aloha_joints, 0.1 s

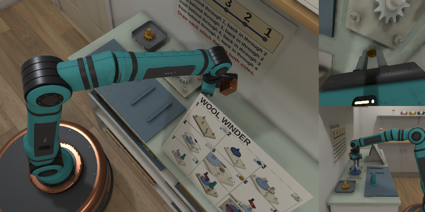R joints -2 14 93 0 73 29, 786 21 16, 0 0 -100, 46 89 0, 25. Base. Camera 410 -445 1001, 16 41 -90, 96 -28 4
[-0.029, 0.239, 1.622, 0.000, 1.280, 0.509, 0.23, 0.000, 0.000, 0.000]

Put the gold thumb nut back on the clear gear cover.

[-0.030, 0.231, 1.587, 0.000, 1.322, 0.510, 0.15, 0.000, 0.000, 0.000]
